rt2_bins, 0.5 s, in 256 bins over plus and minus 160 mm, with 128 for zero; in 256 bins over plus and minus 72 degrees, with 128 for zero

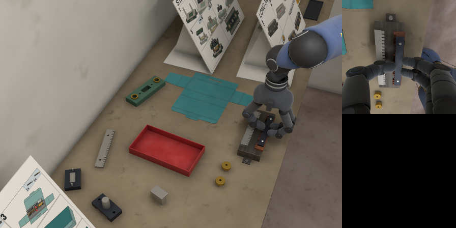R 509 -183 43, 0 0 -100, -94 -33 0, 11, tips 0 -18 158, 15 15 160, -15 15 160. Base. Camera 86 670 987, 50 -52 -69, -73 -69 -1

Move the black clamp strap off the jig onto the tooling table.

0 128 128 134 128 128 128 255 128 131 127 128 125 127 128 126 127 128 128 128
